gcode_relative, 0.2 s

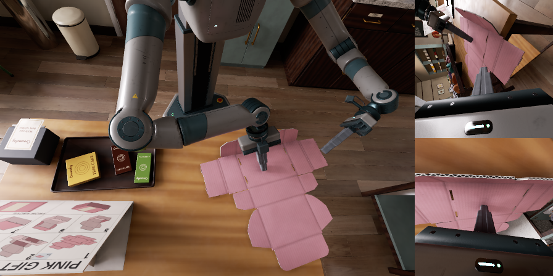R 606 -46 819, 50 20 -84, 13 95 30, 0. L 647 191 873, 22 -82 -52, -23 47 -85, 0. Base. Camera 683 -393 1482, -36 26 -90, 40 91 11

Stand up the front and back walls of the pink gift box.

T2 G91 G1 X37.0 Y-6.7 Z-5.1 A-0.8 B1.0 C-0.2 S1.5
